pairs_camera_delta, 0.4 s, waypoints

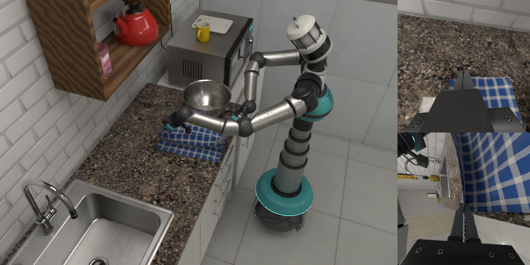R 101 44 1766, -64 75 -16, 29 43 85, 3. L -195 -4 1788, -58 33 75, 26 -79 55, 2. Camera 2241, 0 -72 -70

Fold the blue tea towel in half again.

R: position x=+13 y=-76 z=-8 rotation rx=-4.2 ry=+0.4 rz=+6.5 grip=-3 | L: position x=+12 y=-82 z=-8 rotation rx=+1.8 ry=+2.0 rz=-0.1 grip=+2
